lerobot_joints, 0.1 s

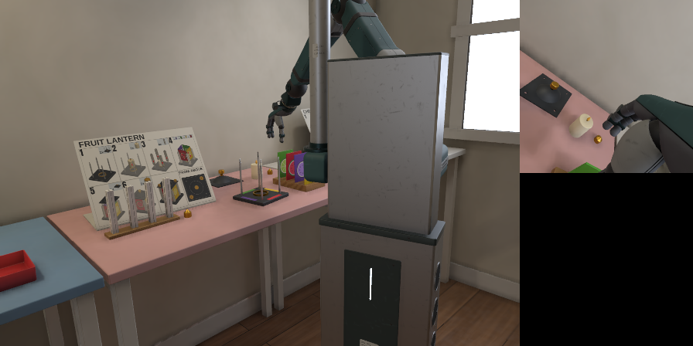R joints -62 32 103 2 0, 339 556 203, 5 9 -99, 47 88 10, 72, tips 15 4 125, 21 90 126, 4 90 125. Torso joints 691. Base. Camera -978 -258 437, 80 55 -24, 55 -83 -4
{"j1.pos": -61.9, "j2.pos": 31.8, "j3.pos": 103.4, "j4.pos": 1.9, "j5.pos": 0.0, "grip.pos": 74, "thumb_x.pos": 15.1, "thumb_y.pos": 3.6, "thumb_z.pos": 124.8, "index_x.pos": 21.1, "index_y.pos": 90.0, "index_z.pos": 125.5, "middle_x.pos": 4.4, "middle_y.pos": 90.3, "middle_z.pos": 125.3, "t1.pos": 690.5, "forward.pos": 0.0, "left.pos": 0.0, "turn_left.pos": 0.0}

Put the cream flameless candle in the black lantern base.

{"j1.pos": -61.8, "j2.pos": 32.1, "j3.pos": 102.8, "j4.pos": 2.2, "j5.pos": 0.0, "grip.pos": 75, "thumb_x.pos": 15.3, "thumb_y.pos": 3.2, "thumb_z.pos": 124.8, "index_x.pos": 21.1, "index_y.pos": 90.2, "index_z.pos": 125.5, "middle_x.pos": 4.3, "middle_y.pos": 90.4, "middle_z.pos": 125.4, "t1.pos": 690.5, "forward.pos": 6.8, "left.pos": 0.0, "turn_left.pos": 0.3}
